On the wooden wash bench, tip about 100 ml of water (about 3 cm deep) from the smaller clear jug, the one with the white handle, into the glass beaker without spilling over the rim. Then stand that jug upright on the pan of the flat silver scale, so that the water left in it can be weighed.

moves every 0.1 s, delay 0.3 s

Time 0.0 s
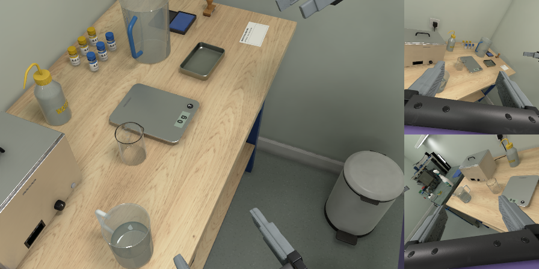C550 R546619441416532456470540586094e662648454 L503612305456520587585480548094e565654204

hold
R497503496
R493507490501500500500
R485515480503501500500
R478521470504501501500
R471528461505502501500
R467534455505502501500
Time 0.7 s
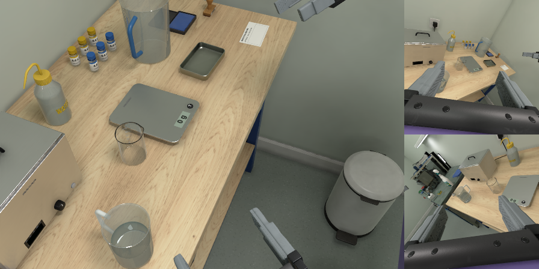C550 R544621438416533456470539587094e662647454 L503612305456520587585480548094e565654204

R467537452506502501500
R469538451506502501500
R469537450506502501500
R468535450506502501500
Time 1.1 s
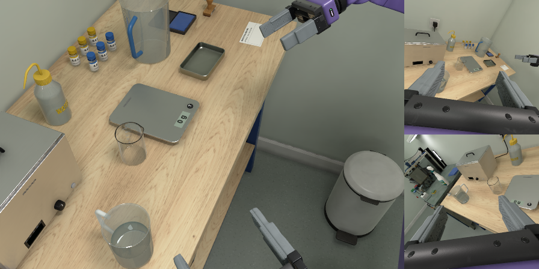C550 R534632424415535460472533590094e658643455 L503612305456520587585480548094e565654204

R466534449507502501500
R466535449507502501500
R466536449507502501500e437467495
R465535449507502501500e430479493
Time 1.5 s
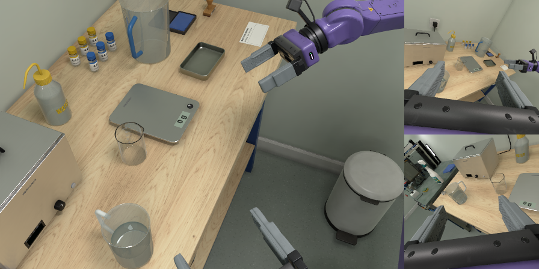C550 R523644407414537465474526593094e647631456 L503612305456521587585480548094e565654204

R464535450507502501500
R464535449507502502500
R466536449507503502500
R468535450507503502500
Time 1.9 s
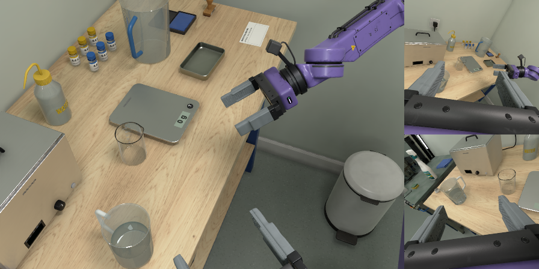C550 R512656390413540471476518596094e625622454 L503612305456521587585480548094e565654204

R469534451507503502500
R471534452506502502500
R471535452506502502500
R469536452506502501500
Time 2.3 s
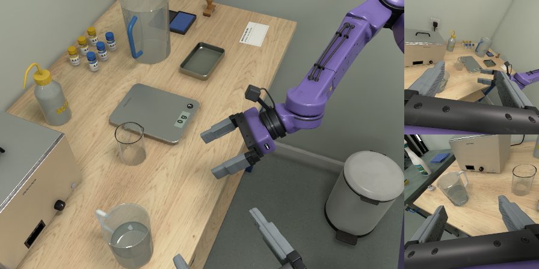C550 R501668373412541477479509597094e600623445 L503612305456521587585480548094e565654204

R466537456505502501500
R465537462504502501500
R468533472503502501500
R474525481
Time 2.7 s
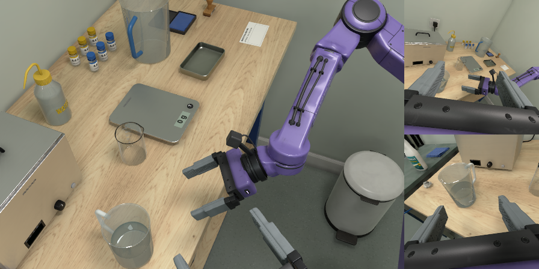C550 R491680357411541482481502598094e581628430 L503612305456521587585480548094e565654204

R483516490
R491508496
hold
hold
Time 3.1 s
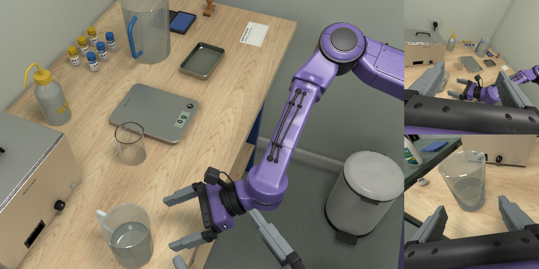C550 R481690348410541484482499598094e572635419 L503612305456521587585480548094e565654204

hold
R495504498
R490509496
R482516494
R476520494
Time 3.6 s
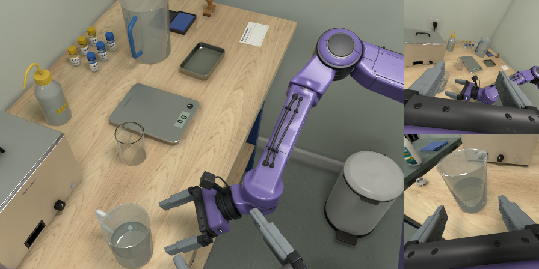C550 R480691348410541484482499598094e571636419 L503612305456520587585480548094e565654204

R472522494
R471520493
R472516494
R474512494
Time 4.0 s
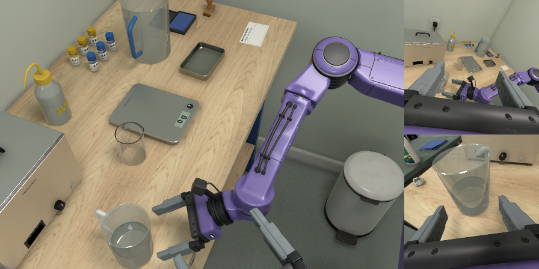C550 R474696346410541484482499598094e568642413 L503612305456520587585480548094e565654204

R475509496
R476507497
R481505498
R486502498
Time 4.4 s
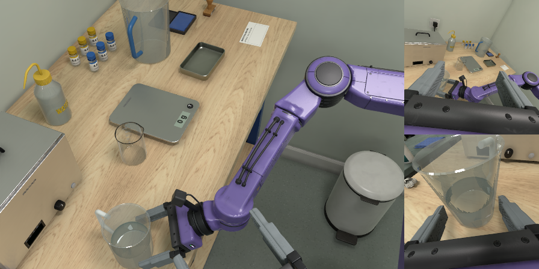C550 R464701344410541484482499598094e566648406 L503612305456521587585480548094e565654204

R492501498
hold
hold
R500500500500500500460
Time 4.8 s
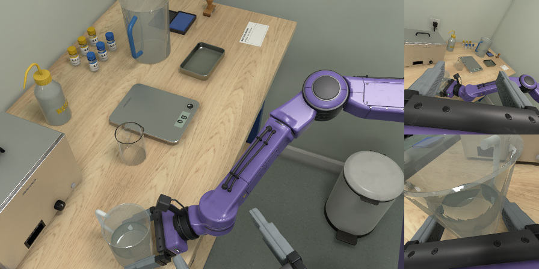C550 R458703343410541484482499598094e565651401 L503612305456521587585480548094e565654204

R500500500500500500460
R500500500500500500490
R500500500500500500490
R500500500500500500490
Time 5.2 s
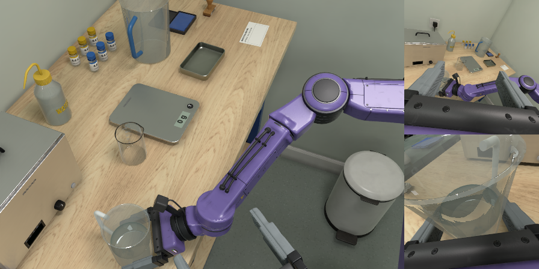C550 R458703343410541484482499598094e565651401 L503612305456520587585480548094e565654204

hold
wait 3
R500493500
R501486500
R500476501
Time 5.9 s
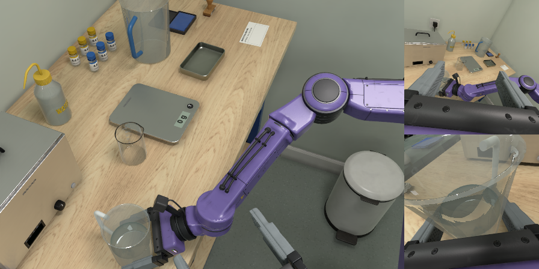C550 R458703343410541484482499598093e565651401 L503612305456520587585480548094e565654204

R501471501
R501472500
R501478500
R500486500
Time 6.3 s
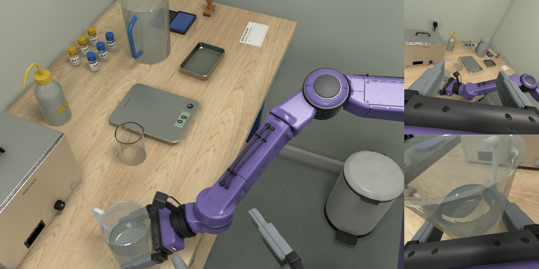C550 R458697343410541484482499598094e565646402 L503612305456520587585480548094e565654204

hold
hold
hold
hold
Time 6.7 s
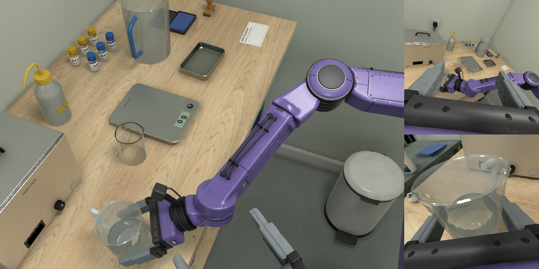C550 R458692343410541484482499598094e565643403 L503612305456520587585480548094e565654204

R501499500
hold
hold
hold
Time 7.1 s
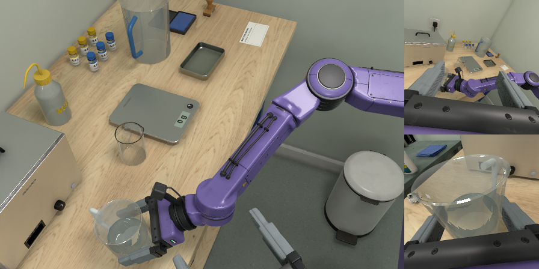C550 R458692343410541484482499598094e565643403 L503612305456520587585480548094e565654204

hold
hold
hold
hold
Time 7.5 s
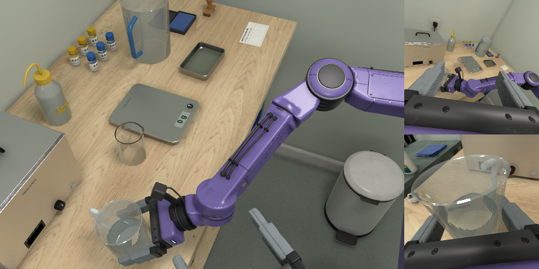C550 R458692343410541484482499598094e565643403 L503612305456520587585480548094e565654204

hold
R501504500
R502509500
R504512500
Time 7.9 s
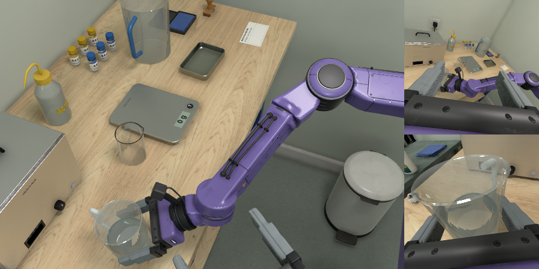C550 R458692343410541484482499598094e565643403 L503612305456520587585480548094e565654204

R505511501
R506509502
R506507501500500500514
hold
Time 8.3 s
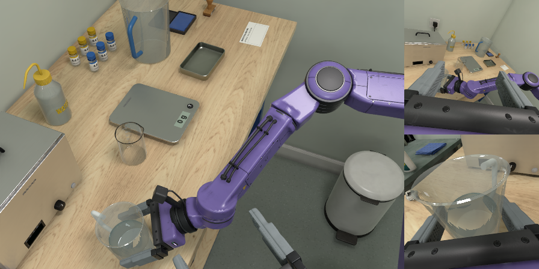C550 R458695343410541484482499598094e565645403 L503612305456520587585480548094e565654204

R502504500
R499505501
R499508501
R499511500
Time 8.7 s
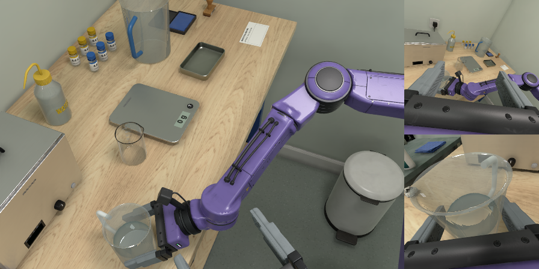C550 R460697343410541484482499598094e565646404 L503612305456520587585480548094e565654204

R498515500
R498518500
R497520500501500498490
R496512500500500499460
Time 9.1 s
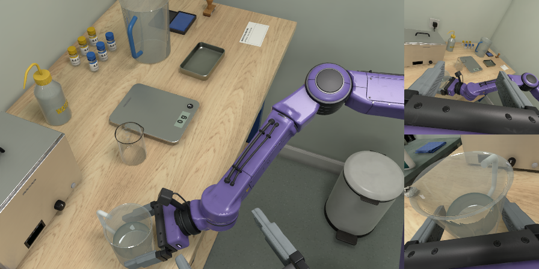C550 R460697343410540484482499598094e565647403 L504611304456520587585480548094e565654204

R499503500500500500460
R501503501500500500490
R501503501500500500490
R501503500500500499490
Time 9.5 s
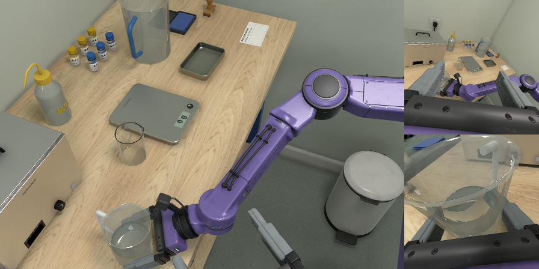C550 R459702343410540484482499598093e565650402 L503612305456520587585480548094e565654204

hold
hold
hold
hold
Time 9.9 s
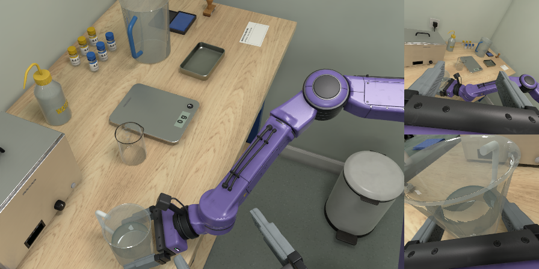C550 R459702343410540484482499598092e565650402 L503612305456520587585480548094e565654204

hold
R501497500
R501489500
R501478501
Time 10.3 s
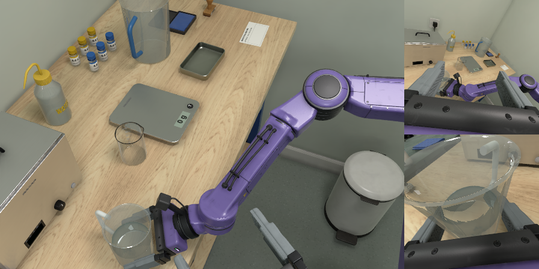C550 R459702343410541484482499598092e565650402 L503612305456520587585480548094e565654204

R501469501
R502470500
R502476499
R501485500
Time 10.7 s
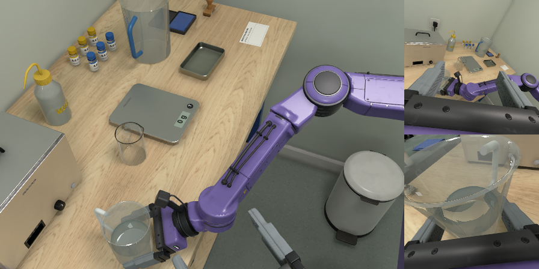C550 R459697343410541484482499598092e565646403 L503612305456520587585480548094e565654204

hold
hold
R500498500
hold
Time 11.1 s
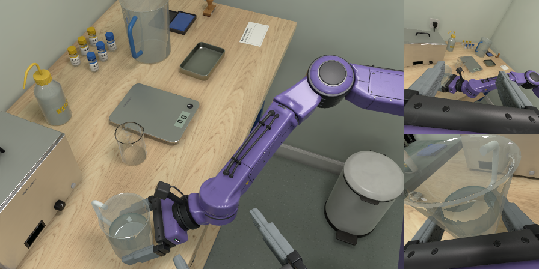C550 R459691343410541484482499598092e565642404 L503612305456520587585480548094e565654204

hold
R508498505500500501500e502494507
R516496511
R527495519500501501500
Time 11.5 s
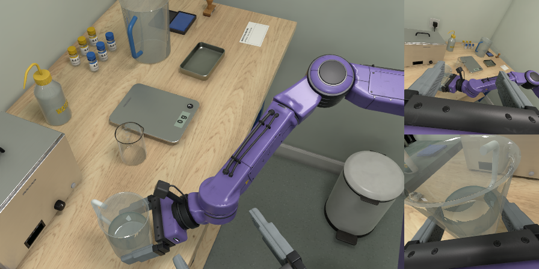C550 R459691343410541484482499598092e565642404 L503612305456520587585480548094e565654204

R535495526500503500500
R543494533500504500500
R548494539500505500500
R550495543500505500500
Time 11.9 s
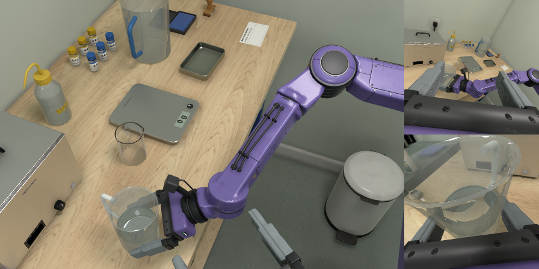C550 R467689348410541485483499599092e568638412 L503612305456520587585480548094e565654204

R550496546500506500500
R549496549500508500500
R547494550500509500500
R543495553500510500500
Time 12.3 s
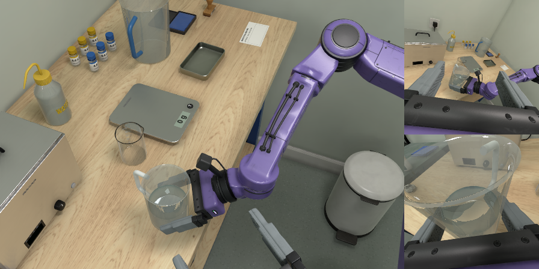C550 R483688362409541490489499599092e577633427 L503612305456520587585480548094e565654204

R536495557500510500500
R525497562502512500500
R514497566504513499500
R498498567508513499500
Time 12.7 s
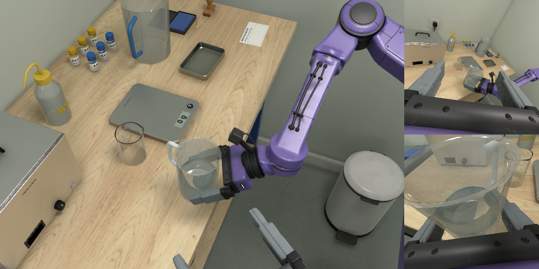C550 R497686380409541500500499600092e590629440 L503612305456520587585480548094e565654204

R484498565511512498500
R470499562513512498500
R462499558514511497500
R457500554515509497500
